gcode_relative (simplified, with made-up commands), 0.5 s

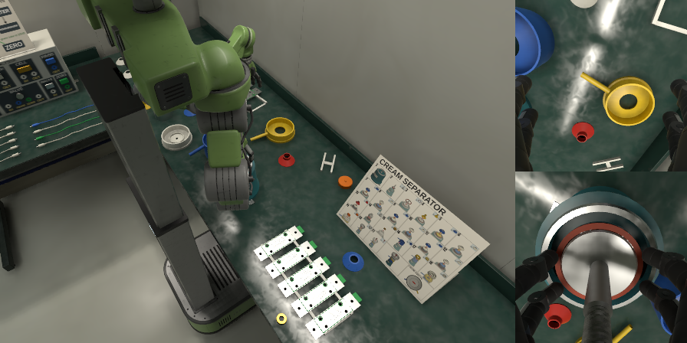R 217 30 949, 0 0 -100, -50 87 0, 79, tips 19 -48 147, 18 47 147, -18 48 147, -18 -48 147. L 438 291 1022, 0 0 -100, 94 34 0, 126, tips 18 74 147, 18 -74 147, -18 -74 147, -18 74 147. Base. Camera -177 -747 1919, 34 54 -77, 83 -56 -2

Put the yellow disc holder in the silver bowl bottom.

T1 G91 G1 X0.8 Y0.3 Z55.0 A0.0 B0.0 C0.0 S78.6
T1 M100 (thumb) 0.7 1.1 0.0
T1 M100 (index) 0.0 1.1 0.1
T1 M100 (middle) 0.0 -1.8 0.0
